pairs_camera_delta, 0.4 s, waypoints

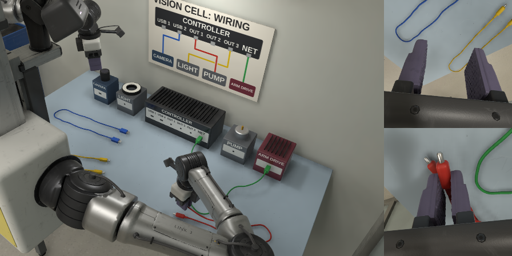R -24 233 1131, -13 73 67, 66 -45 61, 11. L -334 -225 1242, -2 75 66, 28 64 -71, 46. Base. Camera 968, 8 -76 -65

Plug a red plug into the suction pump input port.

R: position x=+12 y=-25 z=-15 rotation rx=-1.3 ry=+13.2 rz=+11.3 grip=-11 | L: position x=+0 y=+0 z=+0 rotation rx=+0.1 ry=-0.5 rz=-0.2 | base forward=+0 left=+0 turn_left=+0.0
